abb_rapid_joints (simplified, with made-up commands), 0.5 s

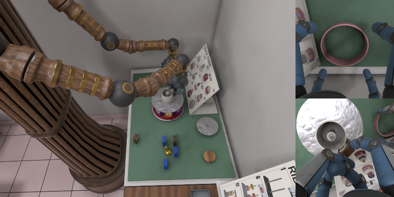R joints 4 52 -82 55 66 -70 21, 679 122 205, -11 18 -98, 88 48 0, 0, tips 0 18 150, 32 -1 180, 0 -24 112, -23 1 182. L joints 5 25 14 53 -6 -77 30, 684 376 72, 0 0 -100, -70 -72 0, 162, tips 0 91 179, 91 0 179, 0 -91 179, -91 0 179. Torso joints 685. Base. Camera 602 -698 1195, -8 60 -79, 100 0 -9
T_ROB_R: MoveAbsJ [4.0,52.5,-82.0,55.0,66.0,-70.4,20.8], v10, fine, tool0;
T_ROB_R: g_MoveTo 0.0;
T_ROB_R: Set_thumb [0.0,18.3,150.3];
T_ROB_R: Set_index [31.5,-1.1,179.7];
T_ROB_R: Set_middle [0.0,-23.7,112.1];
T_ROB_R: Set_ring [-23.3,1.0,181.5];
T_ROB_L: MoveAbsJ [4.8,24.6,13.8,52.8,-5.9,-76.7,29.9], v10, fine, tool0;
T_ROB_L: g_MoveTo 162.0;
T_ROB_L: Set_thumb [0.0,90.9,179.2];
T_ROB_L: Set_index [91.3,0.2,179.1];
T_ROB_L: Set_middle [-0.1,-90.7,179.1];
T_ROB_L: Set_ring [-91.2,0.0,178.8];
Set_torso [685.1];
Set_base [0.0,0.0,0.0];

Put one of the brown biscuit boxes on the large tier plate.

T_ROB_R: MoveAbsJ [2.2,51.8,-82.8,50.7,66.9,-66.9,18.8], v60, fine, tool0;
T_ROB_R: Set_thumb [0.0,27.7,138.4];
T_ROB_R: Set_index [16.3,-0.9,173.2];
T_ROB_R: Set_middle [0.0,-26.3,113.4];
T_ROB_R: Set_ring [-9.2,0.8,174.8];
T_ROB_L: Set_thumb [0.0,90.3,179.1];
T_ROB_L: Set_index [91.9,0.2,179.0];
T_ROB_L: Set_middle [-0.1,-91.0,179.1];
T_ROB_L: Set_ring [-91.6,0.0,178.8];
Set_base [0.1,0.1,0.0];
